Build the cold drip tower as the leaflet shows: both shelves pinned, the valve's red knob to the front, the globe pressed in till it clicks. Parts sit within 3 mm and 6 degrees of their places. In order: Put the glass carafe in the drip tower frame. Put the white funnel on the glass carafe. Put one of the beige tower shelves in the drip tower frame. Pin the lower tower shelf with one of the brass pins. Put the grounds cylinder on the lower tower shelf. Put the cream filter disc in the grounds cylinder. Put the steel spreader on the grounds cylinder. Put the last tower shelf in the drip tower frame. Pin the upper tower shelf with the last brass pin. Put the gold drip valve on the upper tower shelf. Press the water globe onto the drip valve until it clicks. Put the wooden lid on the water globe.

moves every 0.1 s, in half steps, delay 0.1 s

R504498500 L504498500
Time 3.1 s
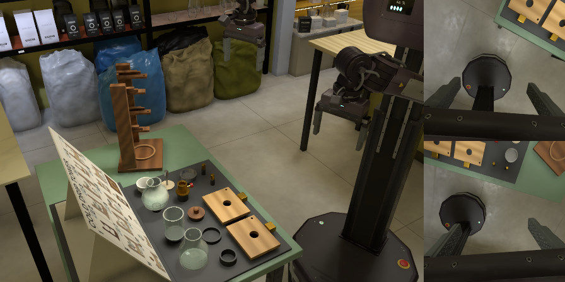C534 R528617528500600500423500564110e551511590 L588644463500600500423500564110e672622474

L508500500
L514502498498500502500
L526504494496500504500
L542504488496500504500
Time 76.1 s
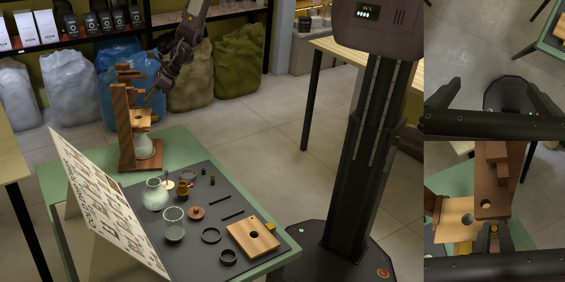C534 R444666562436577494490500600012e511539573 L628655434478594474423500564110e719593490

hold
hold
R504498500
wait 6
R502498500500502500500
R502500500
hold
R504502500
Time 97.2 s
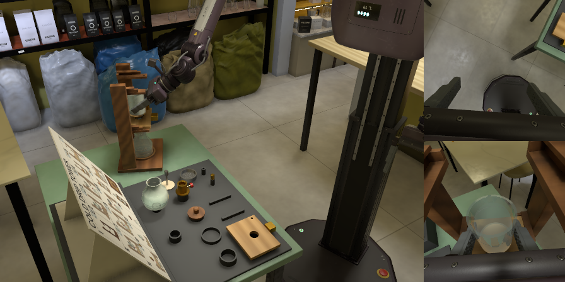C534 R435664547418557492491500600057e519558585 L628655434478594474423500564110e719593490

R504506500
R502504498
R504504498
R504504498
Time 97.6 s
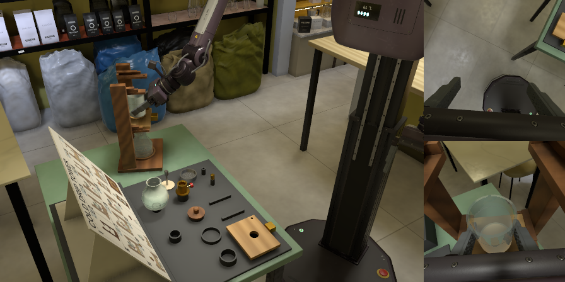C534 R436666546418557492491500600057e521562586 L628655434478594474423500564110e719593490

R504506500
R504506500
R504506500
R504504502
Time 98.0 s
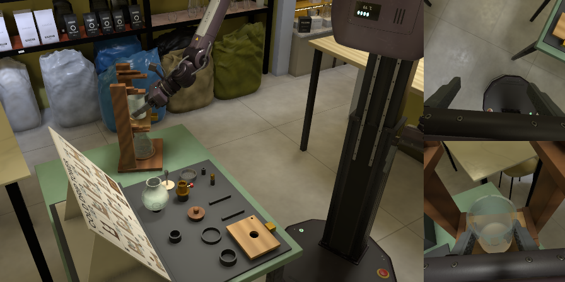C534 R436668546418557492491500600057e522565587 L628655434478594474423500564110e719593490

R504502502
R502500500
hold
hold
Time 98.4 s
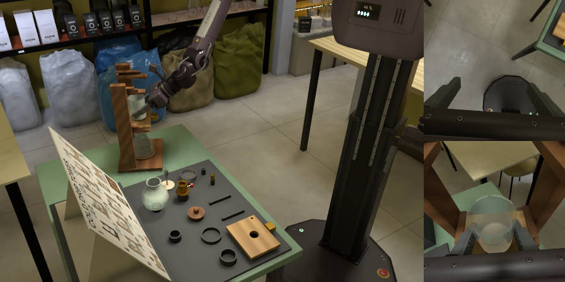C534 R436668547418557492491500600057e522566587 L628655434478594474423500564110e719593490

hold
R502500500500500500514
R502498500500500500509
hold
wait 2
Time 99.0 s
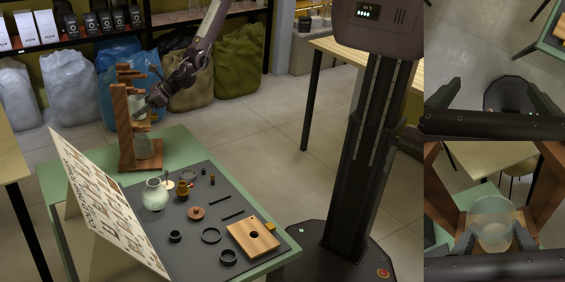C534 R436668546419557492491500600069e522566587 L628655434478594474423500564110e719593490

hold
hold
hold
hold
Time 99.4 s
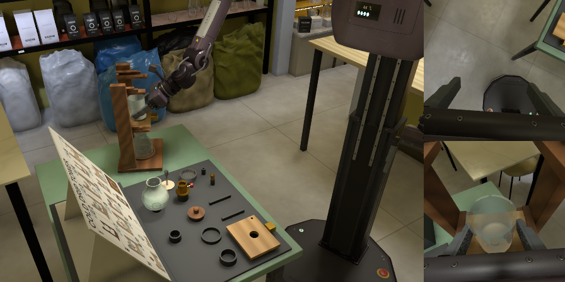C534 R436668546418557492491500600069e522566587 L628655434478594474423500564110e719593490

hold
R506496500
R512496500
R520494502
R532492504
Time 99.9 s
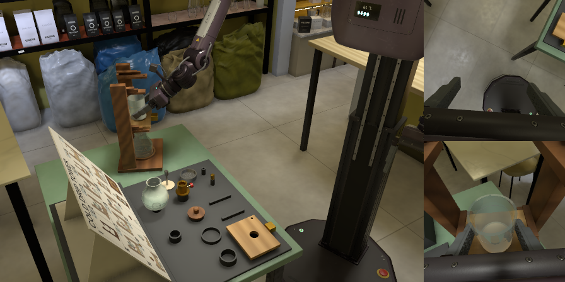C534 R437668546418557492491500600066e522565587 L628655434478594474423500564110e719593490

R542492504
R544492504
R544490504
R542488504
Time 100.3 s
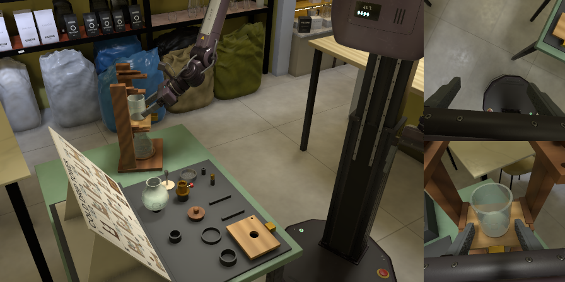C534 R444667547419557492491500600066e520559586 L628655434478594474423500564110e719593490

R534490504
R522494502
R512496502
hold
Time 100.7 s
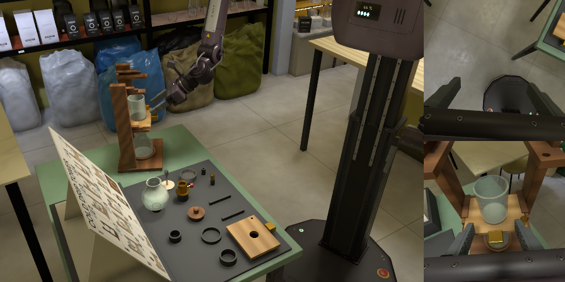C534 R451665548419557492491500600066e517554584 L628655434478594474423500564110e719593490

R504498500
hold
hold
hold
R506498498500498498500
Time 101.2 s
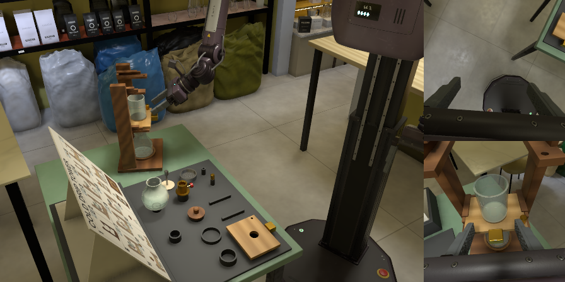C534 R452665548418557492491500600066e517553584 L628655434478594474423500564110e719593490

R512498496502496496500
R522500490502494494500
R526500486502492492500
R518498490
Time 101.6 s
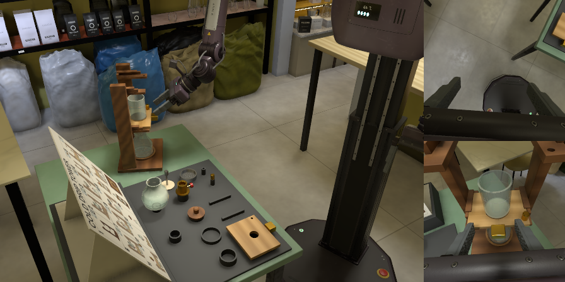C534 R455666546421560490487500599066e516551582 L628655434478594474423500564110e719593490

R508498496500496498500
R504498500500498500500
R502498502e502504506
hold
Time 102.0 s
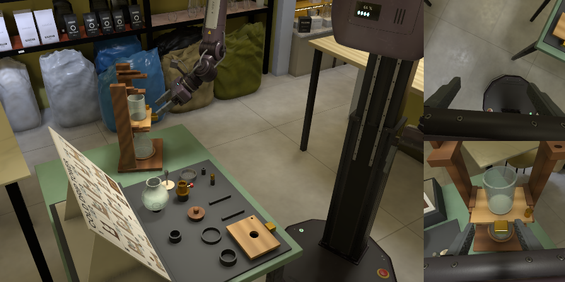C534 R456665546422562488485500599066e515549581 L628655434478594474423500564110e719593490

R512498496500496496493e502496504 Le500502498
R528496486502490490500
R540496474504482486500
R546502470506478482504
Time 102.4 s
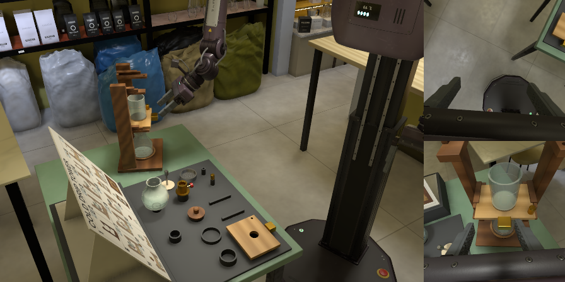C534 R460665544426566485480499598066e515547581 L628655434478594474423500564110e719593490

R540504464506478482500
R534506462508476482493
R528508460508476482500
R520510460508476484500
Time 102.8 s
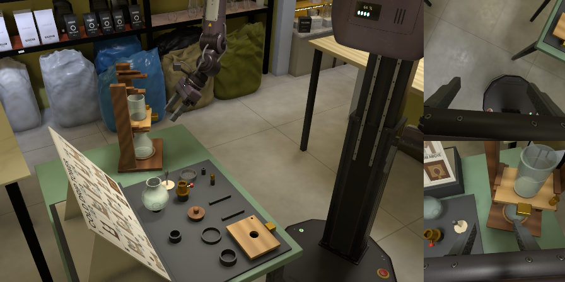C534 R468667536439576477462498593060e513542578 L628655434478594474423500564110e719593490

R518512460510476484504
R518512458510476484493
R516512456510476484500
R516510458510474484500
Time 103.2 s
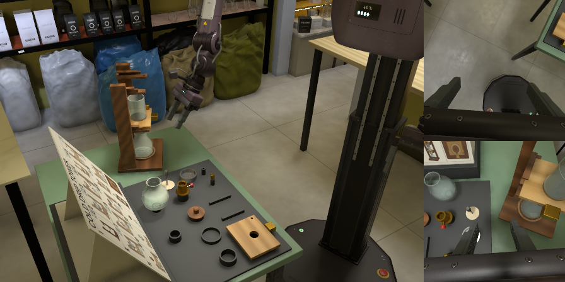C534 R471670526453584473446497584052e513542578 L628655434478594474423500564110e719593490

R514510460510474486504
R514510462510476486493
R512510464512476486500
R506510468512476486500
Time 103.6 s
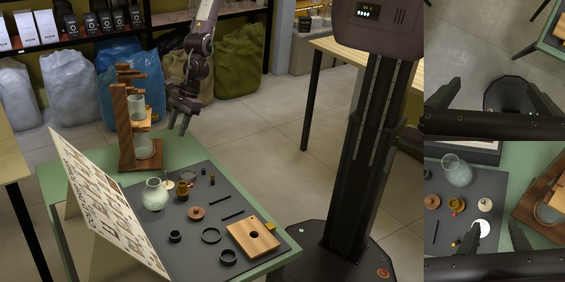C534 R474673518469591472430498572046e515550581 L628655434478594474423500564110e719593490

R502514472514476486504
R498518472514476488500
R496522474516476490493
R492526478516476490500
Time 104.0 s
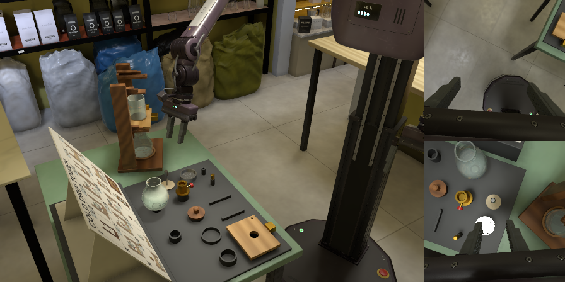C534 R473677511482596477418499557040e520569583 L628655434478594474423500564110e719593490

R488528480516476490493
R488526484518476492500
R486526486518476492500
R486528486516476492500
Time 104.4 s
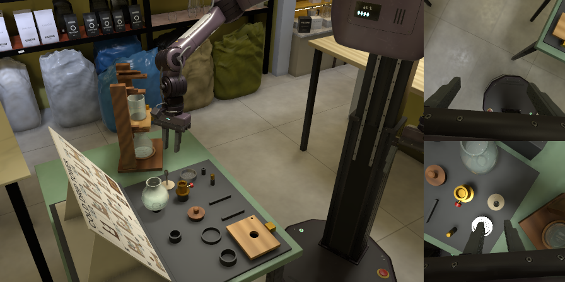C534 R471683507493599487409498541031e519583571 L628655434478594474423500564110e719593490

R486528484514478494500
R488528486512482496497
R492524488510486496500
R494520490508488498500
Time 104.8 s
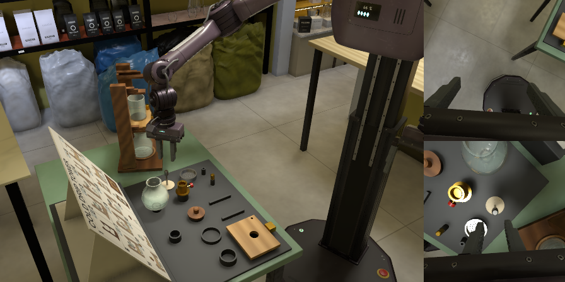C534 R467691503500600497403500525033e516590553 L628655434478594474423500564110e719593490

R496514494506492500500
R498508498504494500500
R500502498
hold
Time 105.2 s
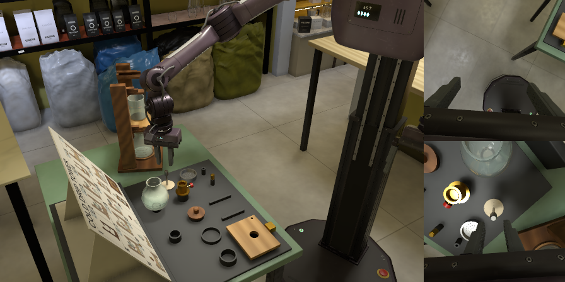C534 R466693502500600500402500520030e515591548 L628655434478594474423500564110e719592490

hold
R502498502
hold
hold
R502502498
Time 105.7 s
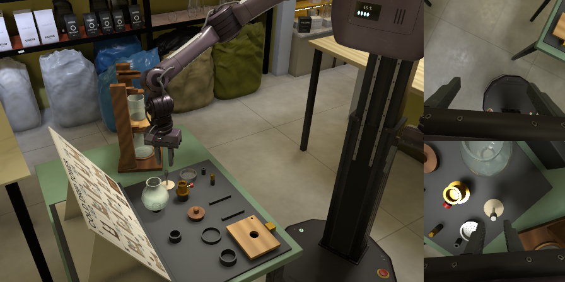C534 R466693502500600500402500520030e515591548 L628655434478594474423500564110e719593490

R502506498
R504510498
R504514500
R502518498
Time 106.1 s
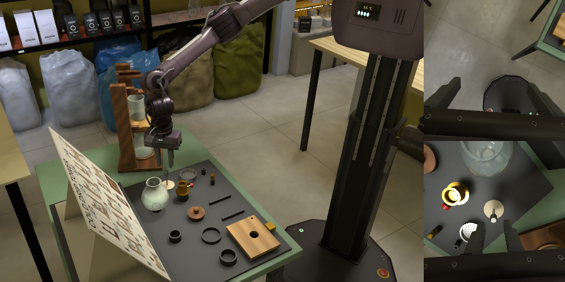C534 R466695502500600500402500520030e515592547 L628655434478594474423500564110e719593490

R500518498
R500518498
R502516498
R504514498
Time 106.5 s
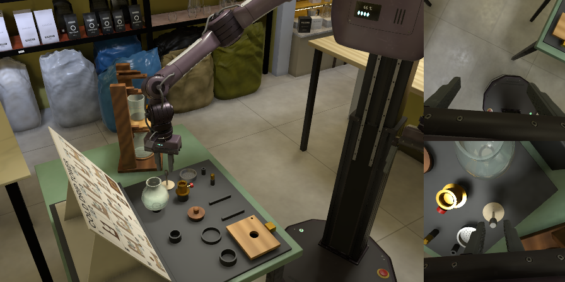C534 R466699501500600500402500520030e516593543 L628655434478594474423500564110e719593490

R504510502
R504506502
hold
R502498498
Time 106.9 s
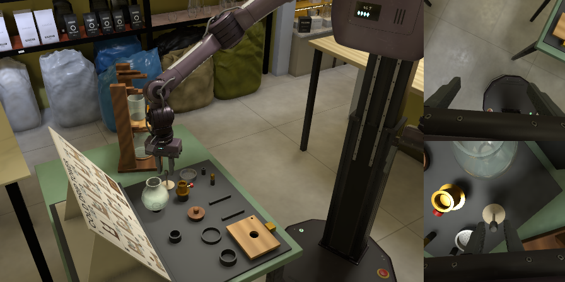C534 R466702502500600500402500520030e517594541 L628655434478594474423500564110e719592490

R502498500500500500493
R502498500
hold
R502496500500500502504
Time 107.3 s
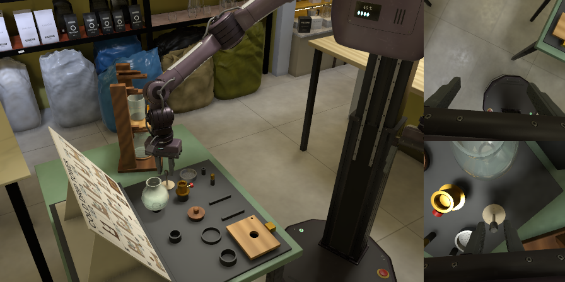C534 R466703501500600500402500520030e516594541 L628655434478594474423500564110e719592490

R502496502500500502493
R502498502
hold
R504498498500500500504
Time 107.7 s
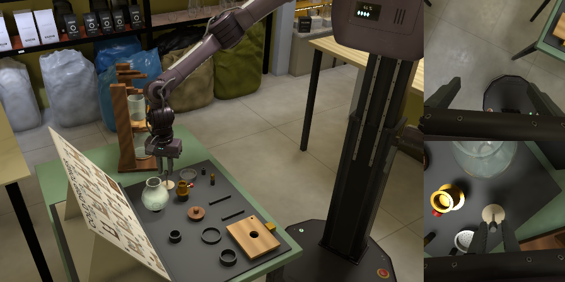C534 R466702501500600500402500520023e517594541 L628655434478594474423500564110e719592490

R504496500500500500494
hold
R502498502500500500494
hold
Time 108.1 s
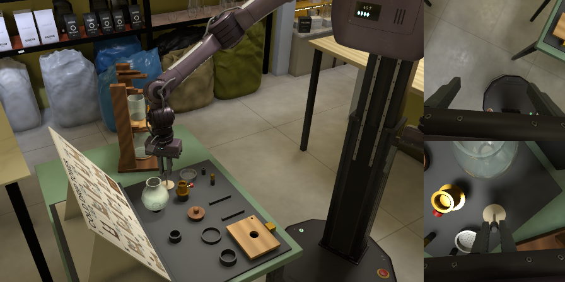C534 R466702501500600500402500520016e517594541 L628655434478594474423500564110e719593490

hold
R502498498500500500495
hold
hold
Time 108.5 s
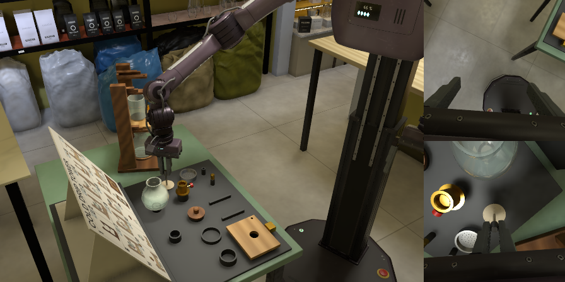C534 R466702501500600500402500520013e517594541 L628655434478594474423500564110e719593490

hold
hold
R502494502
R504488502
R504482502
